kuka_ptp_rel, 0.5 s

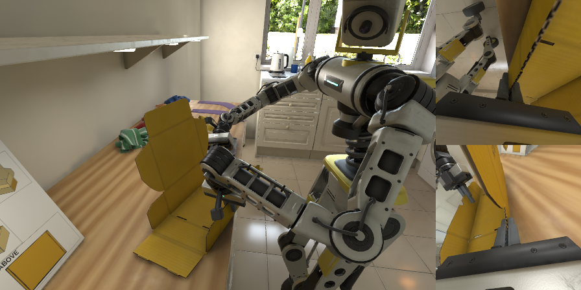R joints 41 55 -67 99 -59 30 -55, 456 -104 55, 29 85 -44, 87 -43 -26, 2. L joints 31 33 -32 99 74 -102 104, 392 147 42, -22 -43 -87, 89 -45 0, 3. Torso joints 449. Base. Camera 448 740 487, -2 -92 -40, -100 1 2

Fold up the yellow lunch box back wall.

R: PTP_REL {A1 0.19, A2 -1.63, A3 1.32, A4 -4.27, A5 4.79, A6 5.28, A7 1.09}
R: GRIP(0.0)
L: PTP_REL {A1 14.01, A2 -3.27, A3 -14.73, A4 -15.73, A5 8.14, A6 -5.40, A7 5.94}
L: GRIP(0.0)
